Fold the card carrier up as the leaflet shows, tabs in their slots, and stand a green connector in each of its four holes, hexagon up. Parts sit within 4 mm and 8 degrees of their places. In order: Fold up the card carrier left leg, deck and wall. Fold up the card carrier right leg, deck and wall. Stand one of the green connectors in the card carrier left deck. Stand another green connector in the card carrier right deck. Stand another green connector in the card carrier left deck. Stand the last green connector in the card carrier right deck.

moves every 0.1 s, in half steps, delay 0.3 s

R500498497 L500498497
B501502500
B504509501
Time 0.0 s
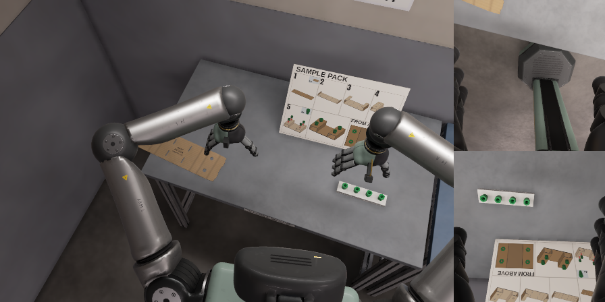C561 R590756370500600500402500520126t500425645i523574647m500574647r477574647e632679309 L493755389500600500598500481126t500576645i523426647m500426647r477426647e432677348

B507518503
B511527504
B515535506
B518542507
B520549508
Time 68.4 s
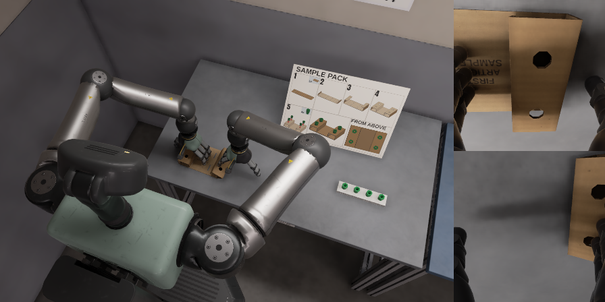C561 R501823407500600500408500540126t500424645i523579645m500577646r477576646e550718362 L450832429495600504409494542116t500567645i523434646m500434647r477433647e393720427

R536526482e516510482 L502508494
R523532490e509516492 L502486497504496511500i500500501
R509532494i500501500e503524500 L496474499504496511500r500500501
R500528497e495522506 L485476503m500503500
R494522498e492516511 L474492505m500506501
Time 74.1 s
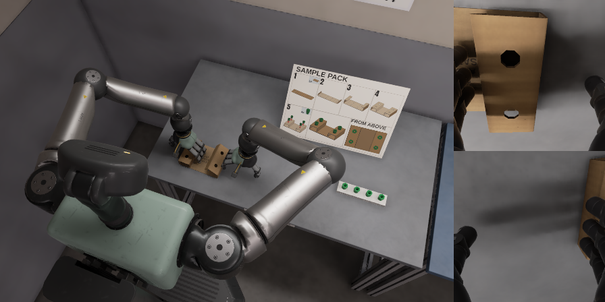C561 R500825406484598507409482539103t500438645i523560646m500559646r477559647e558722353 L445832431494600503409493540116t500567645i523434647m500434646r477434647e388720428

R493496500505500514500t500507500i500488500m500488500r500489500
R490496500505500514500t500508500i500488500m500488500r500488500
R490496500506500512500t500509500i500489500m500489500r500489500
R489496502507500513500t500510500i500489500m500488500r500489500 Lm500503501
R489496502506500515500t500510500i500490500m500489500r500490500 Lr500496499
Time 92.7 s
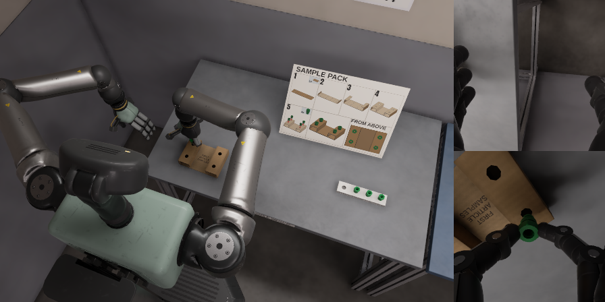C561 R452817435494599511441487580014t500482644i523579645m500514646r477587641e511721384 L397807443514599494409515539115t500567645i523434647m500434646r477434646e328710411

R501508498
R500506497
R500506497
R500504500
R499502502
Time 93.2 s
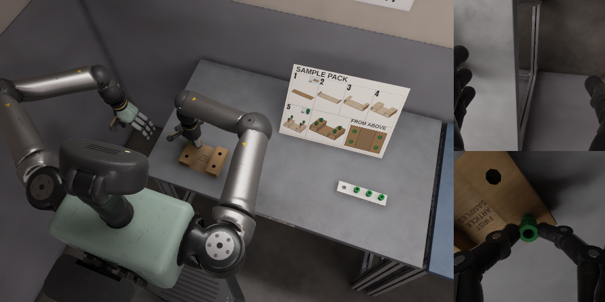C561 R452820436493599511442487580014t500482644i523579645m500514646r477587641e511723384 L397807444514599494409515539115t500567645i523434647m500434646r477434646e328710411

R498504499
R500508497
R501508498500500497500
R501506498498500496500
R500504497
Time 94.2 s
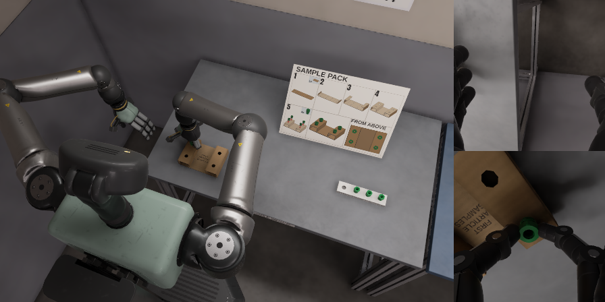C561 R451822436495599511442488580014t500483644i523579645m500514646r477587641e508724385 L397807443514599494409515539115t500567645i523434647m500434646r477434646e328710411

hold
hold
Rt500507498m500490497r500501500
Rt500501500m500499500
Rt500499500m500501500
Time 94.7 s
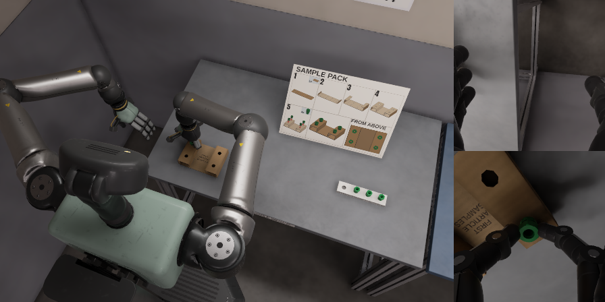C561 R451822436494599511442488580014t500483644i523579645m500514646r477587641e509724385 L397807443514599494409515539115t500567645i523434647m500434646r477434646e328710411

Rt500499500
Rt500498500m500500499r500499501
Rr500498502
Rt500495500m500503500r500499501
Rm500504500
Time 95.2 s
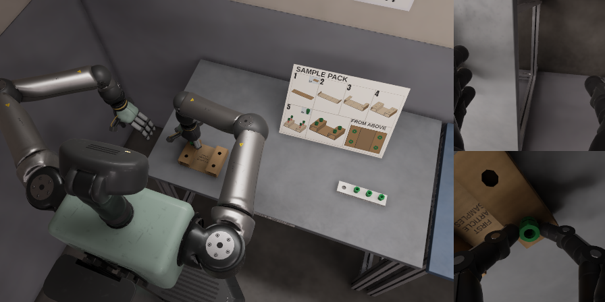C561 R451822436494599511442488580018t500481644i523579645m500517646r477588641e509724385 L397807443514599494409515539115t500567645i523434647m500434646r477434646e328710411

Rt500497500r500501499
Ri500511494m500503500r500508494
Rt500499500i500514492m500502500r500506496
Ri500514492m500502500r500514490
R501496496t500496500i500512492m500504500r500511492
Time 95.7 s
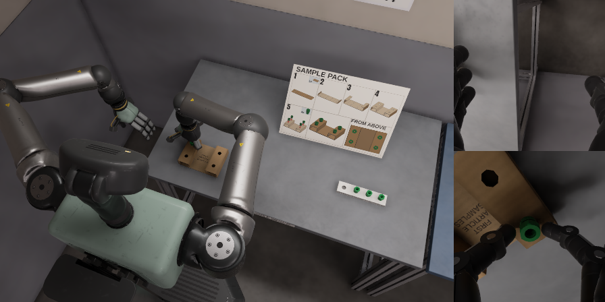C561 R451822436494599511442488580026t500477644i523584643m500521646r477587641e509724385 L397807443514599494409515539115t500567645i523434647m500434646r477434646e328710411

R502490497i500509493m500504500r500506495
R501482498r500504496
R500474497r500505495
R520466490i500504496
R559462479497502500500r500504497
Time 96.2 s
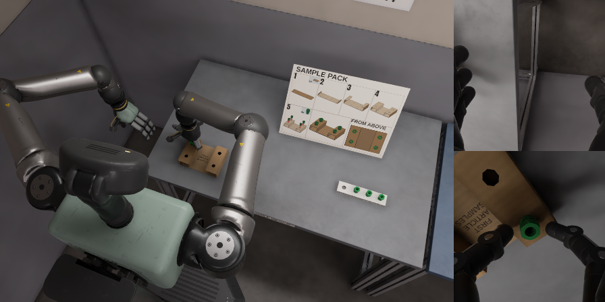C561 R451821436494599511442488580033t500474644i523598633m500525646r477597634e509723385 L397807444514599494409515539115t500567645i523434647m500434646r477434646e328710411

R589468470497504500500
R599482465497504500500e585482467
R602492465498504499500
R602496465497504498500i500507494
R599500465497504498500
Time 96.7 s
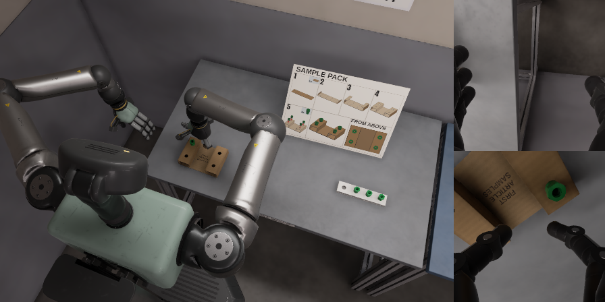C561 R468813431494599510443489582035t500473644i523598633m500526646r477603629e525718379 L398807443514599494409515539115t500567645i523434647m500434646r477434646e328710411

R599502465498504499500i500504496e572494452
R602502465497504500500e567496448
R602502465497504500500e560496448
R604506463497504498500i500504497e556498447
R602502465498504499500i500504496e554498443
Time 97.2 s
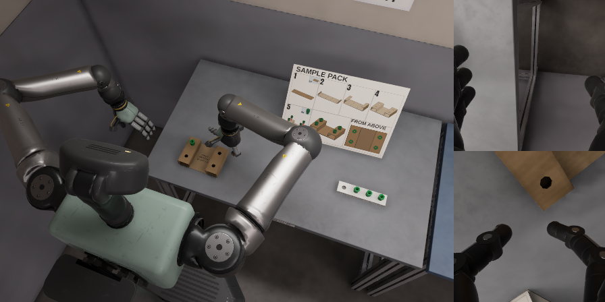C561 R495813422496600508446491584035t500473644i523601631m500526646r477603629e546716366 L397807444514599494409515539115t500567645i523434647m500434646r477434646e328710411

R602504465498504499500e549500442
R602504465497504498500i500503497e541498446
R602504465497504498500i500502498e540500445
R602502465498504499500e533500447
R602500465498504499500
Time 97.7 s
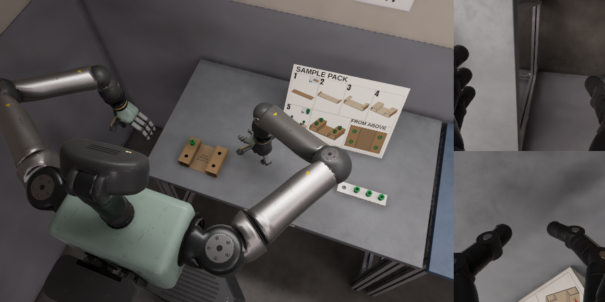C561 R523815412497600506449493586035t500473644i523599632m500526646r477603629e561716349 L397807443514599494409515539115t500567645i523434647m500434646r477434646e328710411

R601502464497504500500
R602498465498504499500i500502498
R601498464497504498500
R601496464497504498500e513494467
R602496465498504499500i500502498e509494472
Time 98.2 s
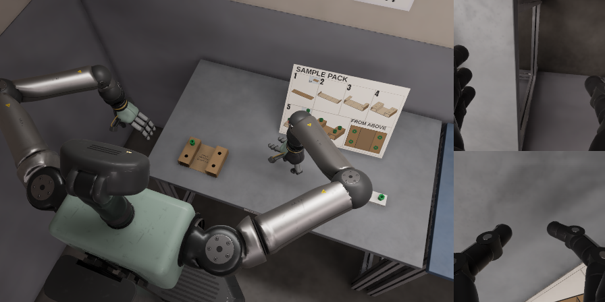C561 R551815403498600504453495588035t500473644i523598633m500526646r477603629e569716333 L398807443514599494409515539115t500567645i523434647m500434646r477434646e328710411

R601496466498504499500
R599496465497506498500
R599494465
R601496464498504499500
R595498464498504499500
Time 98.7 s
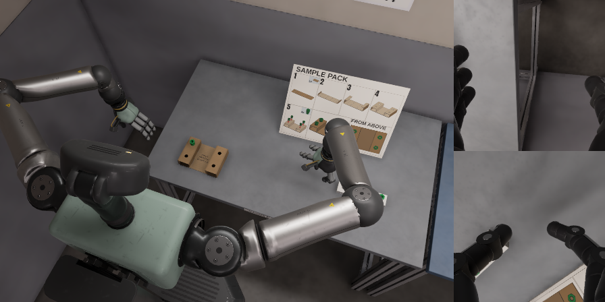C561 R579815394498600502456498590035t500473644i523596635m500526646r477603629e573715324 L398807443514599494409515539115t500567645i523434647m500434646r477434646e328710411

R587500468497504498500e498498509
R572504475
R557508481500502497500
R535510487
R513504493
